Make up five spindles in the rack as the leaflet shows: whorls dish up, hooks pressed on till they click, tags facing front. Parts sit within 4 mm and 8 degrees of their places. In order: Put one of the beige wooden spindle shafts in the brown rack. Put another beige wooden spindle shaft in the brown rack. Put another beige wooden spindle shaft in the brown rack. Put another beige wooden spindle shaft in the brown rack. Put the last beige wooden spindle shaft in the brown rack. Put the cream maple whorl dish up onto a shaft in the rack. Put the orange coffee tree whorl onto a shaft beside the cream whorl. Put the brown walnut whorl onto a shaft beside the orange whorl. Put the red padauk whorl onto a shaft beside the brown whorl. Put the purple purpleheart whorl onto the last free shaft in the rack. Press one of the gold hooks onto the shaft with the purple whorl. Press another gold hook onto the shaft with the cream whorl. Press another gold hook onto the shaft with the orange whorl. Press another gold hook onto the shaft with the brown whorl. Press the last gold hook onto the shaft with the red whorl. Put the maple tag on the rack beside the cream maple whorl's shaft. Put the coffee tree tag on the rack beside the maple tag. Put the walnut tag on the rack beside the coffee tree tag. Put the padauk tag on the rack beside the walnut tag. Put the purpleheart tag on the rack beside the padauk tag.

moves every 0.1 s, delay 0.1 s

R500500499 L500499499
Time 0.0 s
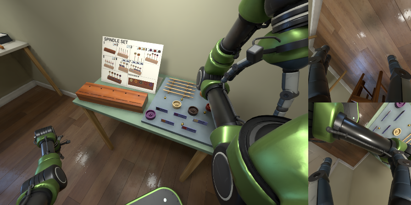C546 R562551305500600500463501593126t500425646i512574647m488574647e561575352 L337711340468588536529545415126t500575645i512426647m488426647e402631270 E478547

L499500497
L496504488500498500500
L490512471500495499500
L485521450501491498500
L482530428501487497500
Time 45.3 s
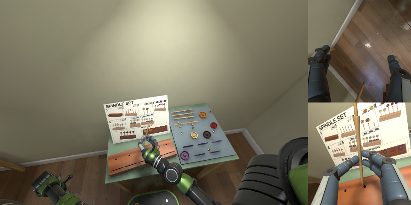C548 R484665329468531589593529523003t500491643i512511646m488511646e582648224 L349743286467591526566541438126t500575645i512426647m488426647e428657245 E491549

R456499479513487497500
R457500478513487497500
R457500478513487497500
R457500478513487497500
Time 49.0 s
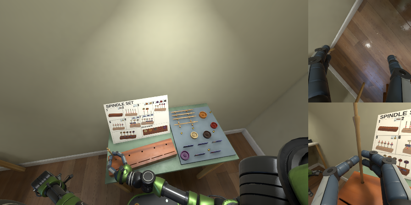C548 R441677310435500576576498565003t500491643i512511646m488511646e567656246 L349743286467591526566541438126t500575645i512426647m488426647e429657244 E491549

R500505499
R500505499
R500504499
hold
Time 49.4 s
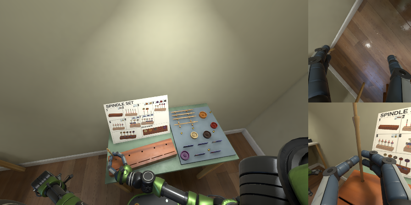C548 R440679310435500576576498565003t500491643i512511646m488511646e567656246 L349743286467591526566541438126t500575645i512426647m488426647e429657244 E491549

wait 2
R501500499
R501501499
R501502499
R501502499
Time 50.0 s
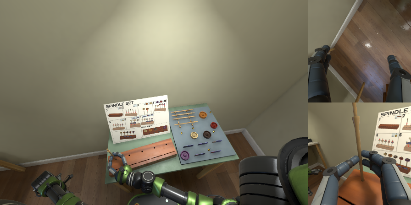C548 R440680310435500576576498565003t500491643i512511646m488511646e567657246 L349743286467591526566541438126t500575645i512426647m488426647e429657244 E491549

R501502499
R501502499
R501503500
hold
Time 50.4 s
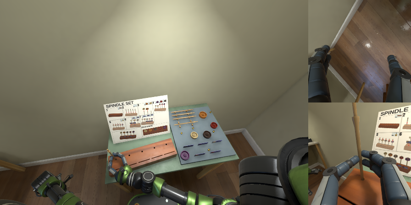C548 R440680310435500576576498565003t500491643i512511646m488511646e566657246 L349743286467591526566541438126t500575645i512426647m488426647e429657244 E491549

R501502500
R501502500
R501503499
R501503499
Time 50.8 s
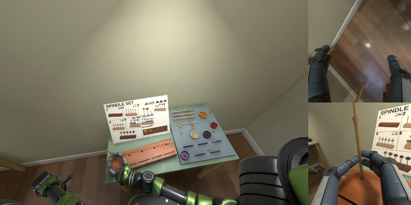C548 R440682310435500576576498565003t500491643i512511646m488511646e566657246 L349743286467591526566541438126t500575645i512426647m488426647e429657244 E491549

R501502499
R501502499
R501502500
R501503499
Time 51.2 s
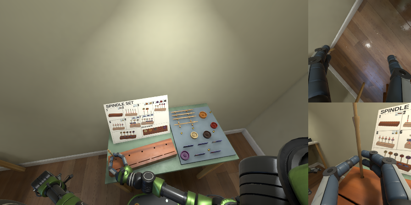C548 R440683310435500576576498565003t500491643i512511646m488511646e566657246 L349743286467591526566541438126t500575645i512426647m488426647e429657244 E491549

hold
R501502499
R501502500
R502502500
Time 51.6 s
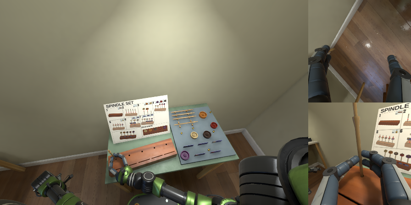C548 R441684310435500576576498565003t500491643i512511646m488511646e566657247 L349743286467591526566541438126t500575645i512426647m488426647e429657244 E491549

R502502500
R502502499
R501503499
hold
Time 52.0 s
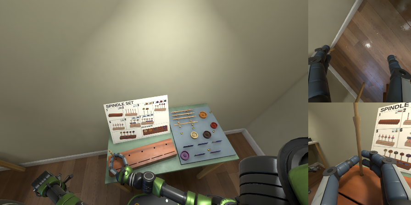C548 R441685310435500576576498565003t500491643i512511646m488511646e566657247 L349743286467591526566541438126t500575645i512426647m488426647e429657244 E491549

R500502499
R500502499
R501502499
R501502500
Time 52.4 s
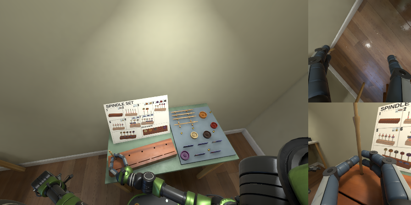C548 R441686310435500576576498565003t500491643i512511646m488511646e565657247 L349743286467591526566541438126t500575645i512426647m488426647e429657244 E491549

R501502500
R501502500
R501502499
R501502499
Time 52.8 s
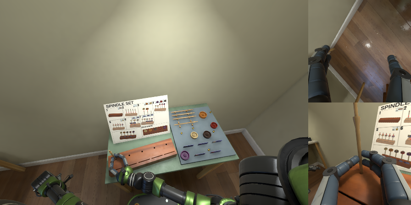C548 R441686310435500576576498565003t500491643i512511646m488511646e565657247 L349743286467591526566541438126t500575645i512426647m488426647e429657244 E491549

R501503499
R501499499
hold
hold
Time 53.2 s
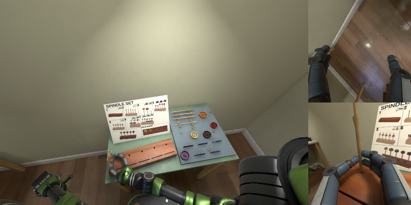C548 R440687310435500576576498565003t500491643i512511646m488511646e564657247 L349743286467591526566541438126t500575645i512426647m488426647e428657245 E491549

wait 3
Rt500505498i500495498m500494498
Rt500502499i500498499m500498499
Rt500499500i500501500m500501500
Rt500498500i500502500m500502500
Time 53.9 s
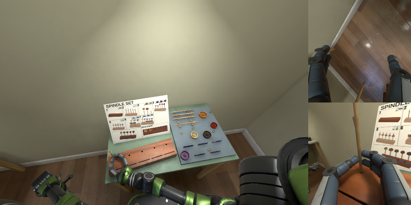C548 R441687310435500576576498565004t500490643i512512646m488512646e565657247 L349743286467591526566541438126t500575645i512426647m488426647e429657244 E491549

Rt500497500i500503500m500503500
Rt500497500i500503500m500503500
Ri500503500
Rt500496501m500502500
Rm500502500
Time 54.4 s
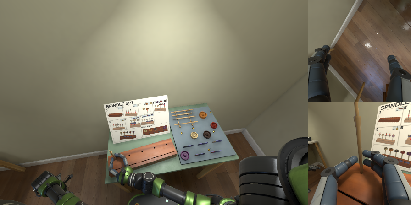C548 R441687310435500576576498565011t500487643i512515646m488515646e565657247 L349743286467591526566541438126t500575645i512426647m488426647e429657244 E491549

Rt500496501i500501500
Rt500497501
R504499497t500498501
R507499493
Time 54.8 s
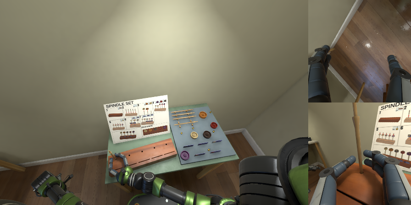C548 R441687310435500576576498565017t500483645i512517646m488517646e565657247 L349743286467591526566541438126t500575645i512426647m488426647e429657244 E491549

R511498487
R514496483
R514496483
R512497487
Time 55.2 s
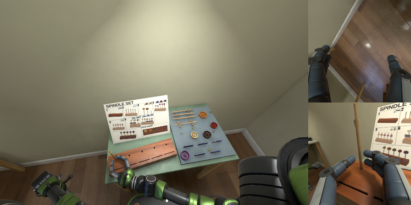C548 R444686306435500576576498565018t500482645i512517646m488517646e569656246 L349743286467591526566541438126t500575645i512426647m488426647e429657244 E491549

R507498492
R504499496
hold
hold
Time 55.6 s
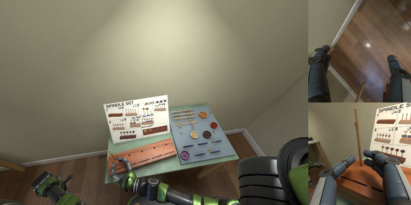C548 R446685303435500576576498565018t500482645i512517646m488517646e572655245 L349743286467591526566541438126t500575645i512426647m488426647e428657245 E491549

hold
R504499501499501500500
R508498503498502501500
R515496506496504502500
R522495510494506503500
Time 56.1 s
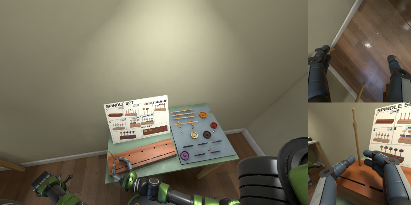C548 R448685304436501576576500564018t500482645i512517646m488517646e573655245 L349743286467591526566541438126t500575645i512426647m488426647e429657244 E491549

R531494514492508503500
R538494518490510504500
R543494521488511505500
R544493523488512505500
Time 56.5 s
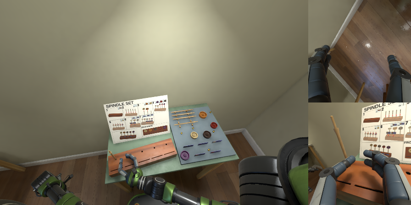C548 R458684309443507582582509557018t500482645i512517646m488517646e578653241 L349743286467591526566541438126t500575645i512426647m488426647e429657244 E491549

R544493524488512505500
R544492524488512505500
R544491524488512505500
R544491524488512505500
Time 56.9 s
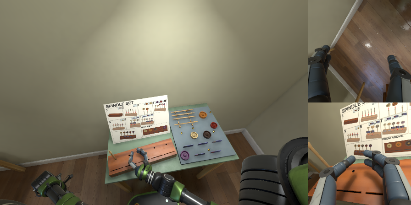C548 R473682317454516587588522543018t500482645i512517646m488517646e583650233 L349743286467591526566541438126t500575645i512426647m488426647e428657244 E491549

R544491523488512505500
R544491523488512505500
R545491523488512506500
R545492524488513505500
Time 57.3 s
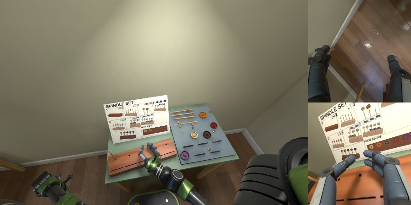C548 R488679325464527590591532527018t500482645i512517646m488517646e583647222 L349743286467591526566542438126t500575645i512426647m488426647e428657245 E491549

R545492523488512505500
R545493523488512505500
R546493522487512505500
R546493522487512505500
